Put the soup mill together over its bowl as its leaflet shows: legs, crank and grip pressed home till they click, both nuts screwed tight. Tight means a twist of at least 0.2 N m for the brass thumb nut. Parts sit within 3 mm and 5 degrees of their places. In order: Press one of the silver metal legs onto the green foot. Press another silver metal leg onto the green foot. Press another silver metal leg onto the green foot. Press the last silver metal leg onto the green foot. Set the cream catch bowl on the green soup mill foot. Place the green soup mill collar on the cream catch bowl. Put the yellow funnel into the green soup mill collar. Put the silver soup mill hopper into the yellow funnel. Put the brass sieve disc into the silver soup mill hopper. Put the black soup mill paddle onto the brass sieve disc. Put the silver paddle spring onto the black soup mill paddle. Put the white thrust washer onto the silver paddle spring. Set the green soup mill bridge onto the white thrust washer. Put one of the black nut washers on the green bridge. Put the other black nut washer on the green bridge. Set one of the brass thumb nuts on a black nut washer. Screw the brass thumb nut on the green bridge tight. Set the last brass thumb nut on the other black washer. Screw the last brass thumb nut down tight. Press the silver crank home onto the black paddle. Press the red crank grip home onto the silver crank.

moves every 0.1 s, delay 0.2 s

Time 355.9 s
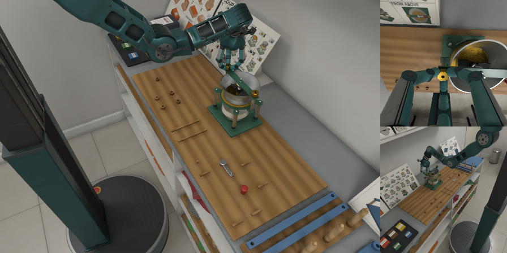C549 R537662466499600500493500400018t500481651i514508651m485509651e475614423

R500500500499543499500i477486485m521486486
R499501500500536500500t500517491i477485484m522485485
R499501500500526500500t500515492i476485484m523484484
R500500501500513500500t500517491i477486485m523485484
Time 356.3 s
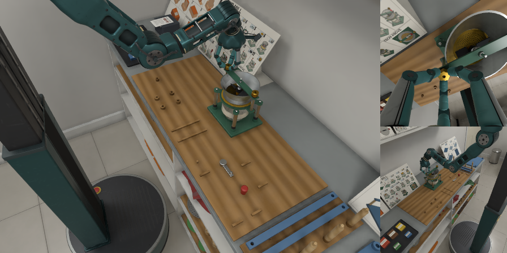C549 R537662467500600500437500422019t500483650i516509651m484509651e468619424

Ri478486486m522485485
Ri478486485m521485485
Ri478486485m521485485
R501501500500500500500i478486485m521485485
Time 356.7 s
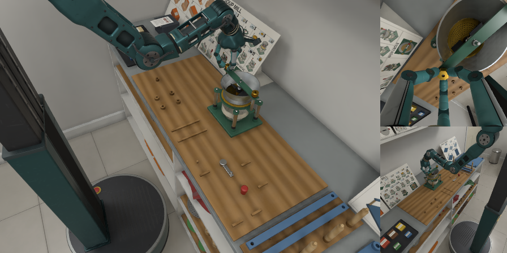C549 R537662467500600501425500433019t500482651i515509651m485508651e467619424

Ri478486485m521485485
Ri478486485m521485485
Ri479486485m521485485
R501500501500500500500i479486485m521485485
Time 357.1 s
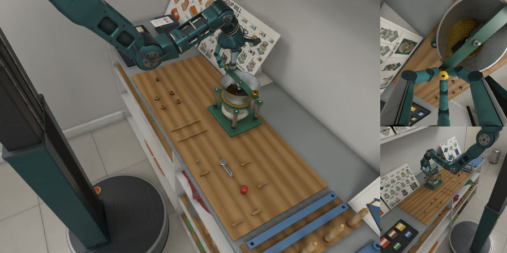C549 R537662467500600501426501433018t500481651i515509651m485508651e467619424

Ri479486485m521485485
Ri479486485m521485485
Ri479486485m521485485
Rt500514493i484489490m516488490
Rt500505498i494496497m506496497
Rt500499500i501500500m499500500
R501501500t500499500
Rt500498500i501500500m499501500
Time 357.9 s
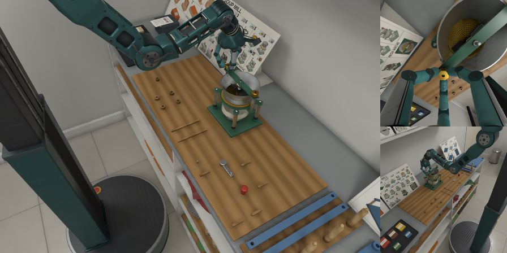C549 R537662467501600501426501433022t500481651i517510652m484510652e467620424

Rt500498500
Rt500498500i501500499m499500499
Rt500499500
Rt500501500
Rt500501500
hold
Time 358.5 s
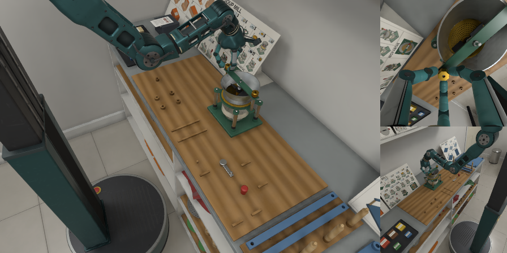C549 R537662467500600501426501433025t500479651i518510651m482510651e467619424

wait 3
R500501500499501500500
R500501500499502500500
R500500500
hold
hold
